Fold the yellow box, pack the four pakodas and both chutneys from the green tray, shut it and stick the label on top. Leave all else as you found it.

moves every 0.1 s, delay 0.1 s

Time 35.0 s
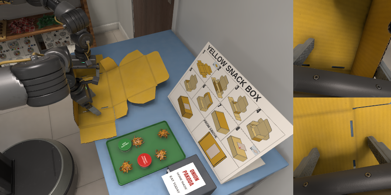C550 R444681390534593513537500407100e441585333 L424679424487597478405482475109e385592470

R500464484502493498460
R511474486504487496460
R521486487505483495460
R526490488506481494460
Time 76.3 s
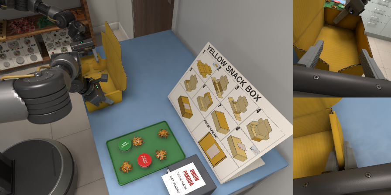C550 R461676392550584523541500409009e443588324 L430663438539528412409499459074e342617509

L502508497
R501500501 L502507495
L501506496
R500500502
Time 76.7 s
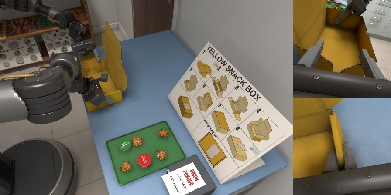C550 R461676392550584523541500409009e443588324 L431664438540527412409501458074e342618509

hold
R500500501
hold
L500506500500500502476
L500507500
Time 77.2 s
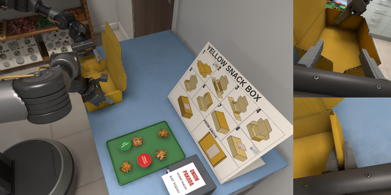C550 R461676392550583523541500409009e443588324 L432664437540527413409501458074e343619508

L499508500
L498507500
R501502501
R501505501 L498505500
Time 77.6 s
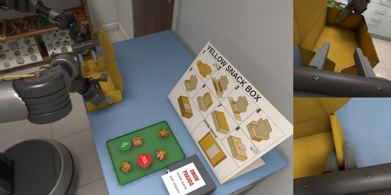C550 R461676392550583523541500409009e443588324 L432665437540527413409501458050e343619508

R501508501
R501510501
R501511501
hold
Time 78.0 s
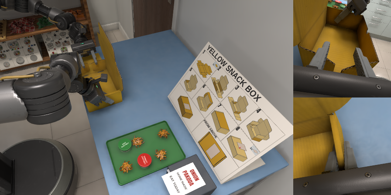C550 R461677392551583523541500409009e443589325 L431665437540527413409500458050e343619508

R501510501501500499500
hold
hold
R501508503501500498535
R501508505
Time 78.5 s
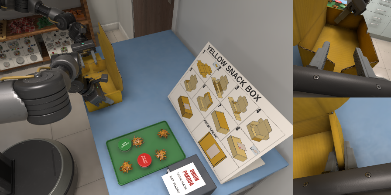C550 R461677392550584523541500409009e443589325 L431665437540527413409500458050e343619508

R500509506501499498500
R499508507
R500508507
R500507507
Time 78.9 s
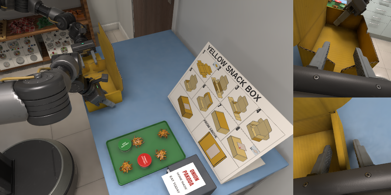C550 R460677393548584524543501410045e443589324 L431665437540527413409500458049e343619508

R501503504
R502498502
R503494499
R503492498
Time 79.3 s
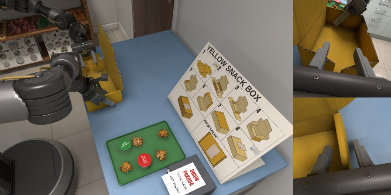C550 R460677393549584524543501410045e443589325 L431665437540527412409500458050e343619508

R503494497e500493500 L500505499
R502497498
hold
hold
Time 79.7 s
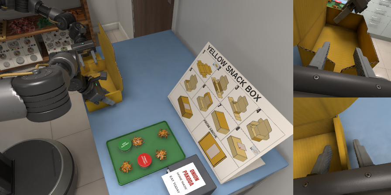C550 R461674393551583524542500409045e443587325 L431665437540527412409500458049e343619508

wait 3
R501501500
hold
hold
R501501500500500500463 L495488502502497502508
L489472505504493504500
L480467509509485508500
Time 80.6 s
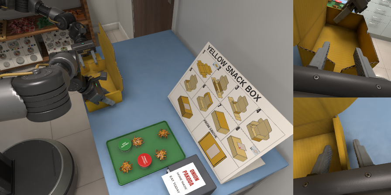C550 R461675392551583524542500409045e443587325 L431665437541528413409499458050e342618509

R499500499 L472477511513478512500
L468487512516473514500e466470520
L469491513516472515500e479469513
R494500497500501500500 L468495514517472516500
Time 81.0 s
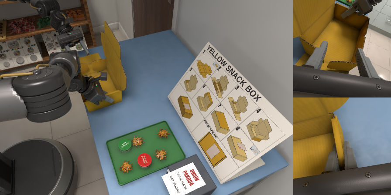C550 R461675392551583524542500409009e443587324 L421655441556547432424495435057e328607518

R487500494500502500500 L467497514516472516500
R481500492 L471500511508473516500
R481500492500501500500 L477502508500472516500
R482500492500502500500 L481506506494471517500
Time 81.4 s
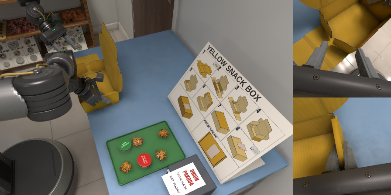C550 R457675390552583523540500408009e443587325 L408653446563570466455496411057e327596520

R483500492 L483507505492470517500
R489500495 L482509504491469517500e531476487
R495500497 L482510503491470517500e530476485
L481512502490470517500e530478485
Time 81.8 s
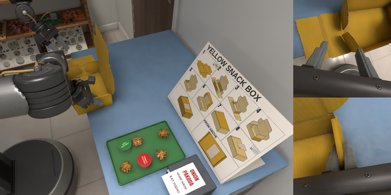C550 R451675387552582522538500408009e442587327 L401655448557580482496481402057e337588517

L482513502491472516500
L489507502494481511500
L495504501498491506500
L499501500
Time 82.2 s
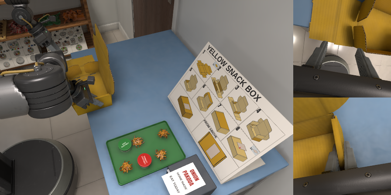C550 R451675387552582522538500408009e442587327 L394659449546588490535472410057e345582512

hold
hold
hold
hold
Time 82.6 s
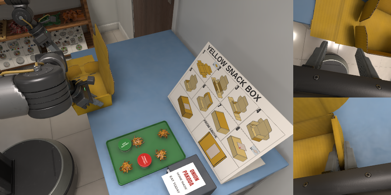C550 R450675387552582522538500408009e442587327 L394659449544589491537473411057e346581511

R499499499
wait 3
R500500500500500500540
R500500500500500500540
R500500500500501500540
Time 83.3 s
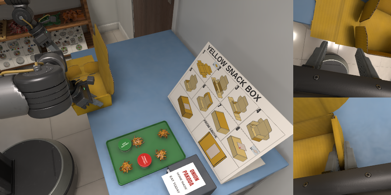C550 R450675387552583522538500408009e442587327 L394659449544589491537473411057e347581511

R499500500500501500540
R499500500500500500536
R500500500
hold
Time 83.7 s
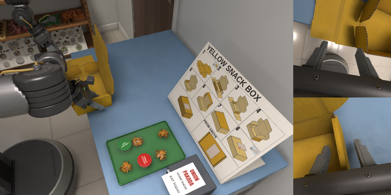C550 R450675387552583522538500408063e442587327 L394659449544589491537473411057e347581511

hold
hold
hold
R498489501499500503500
R495471501497499508500e498465499
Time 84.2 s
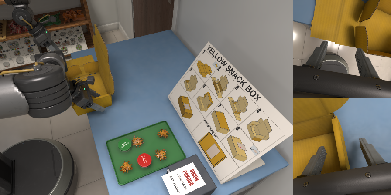C550 R450675387552583522538500408069e442587327 L394659449544589491537473411057e347581511

R490460506495499512500e494449505
R484465512494499515500e492456510
R479480519493500517500
R477492525493500518500
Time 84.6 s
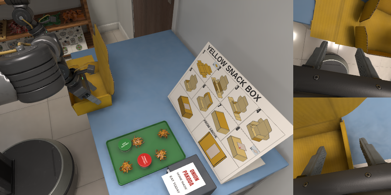C550 R447663389540590517539500408069e440572329 L394659449544589491537473411057e347581511

R480508524494500516500
R485523519496500511500
R491537510498500505500
R496545504
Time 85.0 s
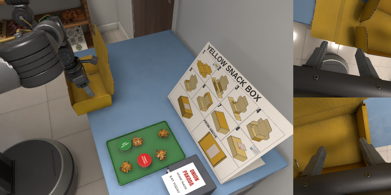C550 R439665398521597509539500408069e438573338 L394659449544589491537473411057e347581511

R499544500500500500500
R500535500
R499522500
R500510500
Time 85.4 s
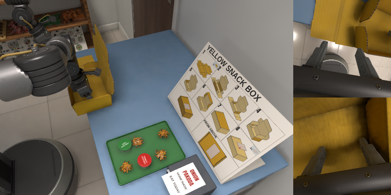C550 R438681399519598508539500408069e438585341 L394659449544589491537473411057e347581511

R499507500 L500500501
hold
hold
L505505499500501503460
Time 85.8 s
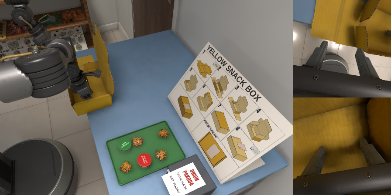C550 R438682399520598509539500408069e438586341 L394659449544589491537473411057e346581512

L510509497500501506460
L514512496500502508460
L515512497500502508460
L514513497500501508471
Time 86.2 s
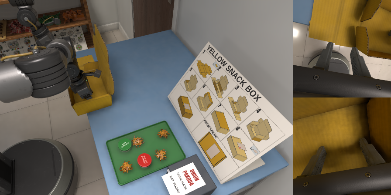C550 R438682399520598509539500408069e438586341 L398662448537592491537476410022e351583509

L513514496500501508500
L513517491500501506500
L515520486500501504500
L519519481500500501500
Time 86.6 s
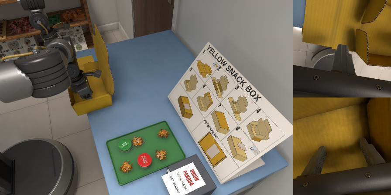C550 R438682399520598509539500408069e438586341 L402667446529595490538479410000e356585505

L524514478
L526507474500500500500
L524502470499501502500
L515499465497502508500e527497471
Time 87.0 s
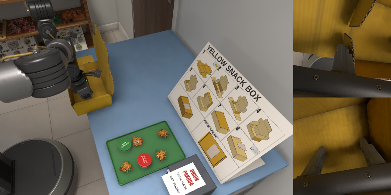C550 R438682399520598509539500408069e438586341 L410673438527596490538480410000e366589497

L504500463495503513500e524497472
Re499502503 L495501466494503513500e519499478
L489499473496502510500
L492482489500500500500
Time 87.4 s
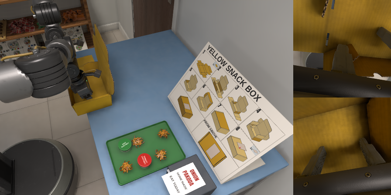C550 R438682399520598509539500408069e438585341 L413673422512598483538480410000e377588485

L497466505504498490500
L497461518505497485500
L492469525504497486500
L484484533503497488500
